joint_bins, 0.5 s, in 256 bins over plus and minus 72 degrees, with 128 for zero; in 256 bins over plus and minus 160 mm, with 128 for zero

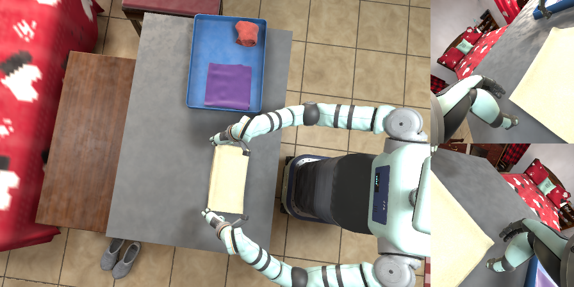R joints 66 19 -14 72 61 -108 56, 662 -120 880, -14 6 -99, 98 13 -14, 49, tips 13 9 104, 18 70 105, 3 71 105. L joints 62 33 -23 77 73 -93 42, 657 163 872, -8 -6 -99, -95 32 6, 50, tips 13 -8 105, 18 -70 106, 3 -70 106. Torso joints 188. Base. Camera 674 21 2034, 2 -12 -99, -99 -13 0

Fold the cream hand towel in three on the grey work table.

138 123 127 102 128 133 125 156 128 128 128 128 128 128 128 128 128 145 116 122 96 127 117 149 157 128 128 128 128 128 128 128 128 128 128 128 128 128
